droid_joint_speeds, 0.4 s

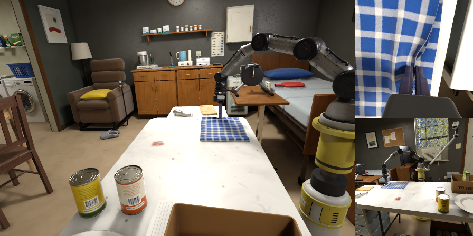R joints 46 52 17 61 1 49 -46, 397 -407 24, 0 1 -100, 0 -100 -1, 3. Camera 476 694 419, 16 -93 -34, -99 -14 -6

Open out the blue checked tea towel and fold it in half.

[-0.01, -0.06, -0.01, 0.03, 0.00, 0.03, 0.01, 1.00]
